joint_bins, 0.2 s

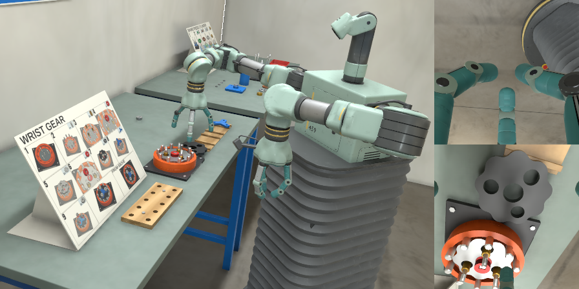R joints 101 75 -95 124 -122 114 72, 371 -371 92, 0 0 -100, -50 86 0, 140, tips 0 -78 147, 68 39 146, -68 39 147. L joints 113 40 -103 120 -104 100 -53, 409 165 141, 0 0 -100, -16 -99 0, 21, tips 0 18 146, 16 -9 147, -16 -9 147. Torso joints 315. Base. Camera 1030 954 676, -46 -80 -39, -88 46 11

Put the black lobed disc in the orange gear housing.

125 135 126 133 125 123 114 251 128 128 128 128 128 128 128 128 128 128 128 128 128 128 128 128 37 128 128 128 128 128 128 128 128 128 128 128 128 128
